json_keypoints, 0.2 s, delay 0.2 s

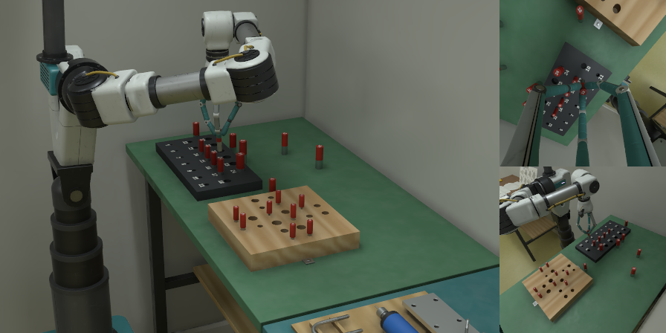R 397 -86 1023, 1 1 -100, -100 -2 -1, 8, tips 0 -9 198, 9 5 199, -11 5 199. Base. Camera -356 -1986 1819, 37 84 -40, 91 -41 0
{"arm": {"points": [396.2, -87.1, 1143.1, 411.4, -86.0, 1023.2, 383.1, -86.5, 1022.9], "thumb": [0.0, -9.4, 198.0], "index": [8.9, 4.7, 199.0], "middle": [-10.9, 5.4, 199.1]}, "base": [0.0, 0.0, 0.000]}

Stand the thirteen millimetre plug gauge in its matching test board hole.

{"arm": {"points": [385.8, -205.0, 1142.9, 395.8, -205.7, 1022.9, 375.8, -206.1, 1022.9], "thumb": [0.0, -0.6, 195.0], "index": [-8.9, -1.4, 192.0], "middle": [7.1, -3.5, 192.0]}, "base": [0.0, 0.1, 0.000]}
